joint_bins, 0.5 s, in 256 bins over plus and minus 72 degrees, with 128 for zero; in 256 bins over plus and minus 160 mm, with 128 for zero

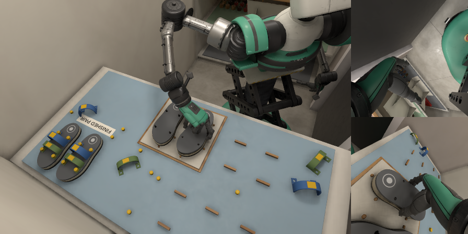R joints 86 139 -79 128 129 -55 -72, 293 -464 896, 14 -15 -98, 69 72 -1, 82, tips 15 -1 125, 24 96 127, 6 96 126, -10 43 56, -22 42 51. L joints -52 15 0 137 -6 -102 59, 12 275 603, -77 -19 -61, -26 -78 57, 96, tips 15 12 123, 21 -106 124, 4 -106 125, -13 -107 122, -28 -104 102. Torso joints 160. Base. Camera 705 -572 1596, -58 5 -81, 23 97 -10

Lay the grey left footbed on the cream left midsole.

128 127 125 128 127 130 127 177 128 128 128 128 128 128 128 128 128 128 128 128 128 128 128 128 128 128 128 128 128 128 255 128 128 128 128 128 128 128 128 128 128 128 128 128 128 128 128 128 128 128
